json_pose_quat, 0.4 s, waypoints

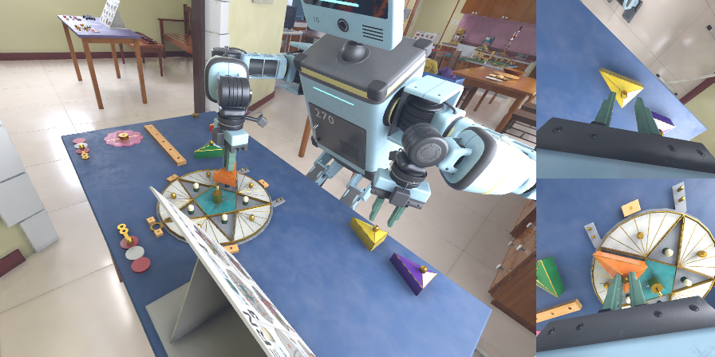R 557 -17 80, 0 0 -100, 12 99 0, 13. L 351 359 80, 0 -1 -100, -50 87 -1, 34. Base. Camera 910 498 495, -58 -57 -58, -76 63 14
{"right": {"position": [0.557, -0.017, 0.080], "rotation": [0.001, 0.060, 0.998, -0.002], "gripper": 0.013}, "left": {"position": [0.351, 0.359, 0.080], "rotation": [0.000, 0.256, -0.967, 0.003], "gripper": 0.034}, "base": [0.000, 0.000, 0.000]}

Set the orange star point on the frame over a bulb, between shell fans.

{"right": {"position": [0.558, -0.016, 0.071], "rotation": [-0.003, 0.056, 0.998, 0.001], "gripper": 0.000}, "left": {"position": [0.355, 0.359, 0.071], "rotation": [0.000, 0.257, -0.967, -0.003]}}
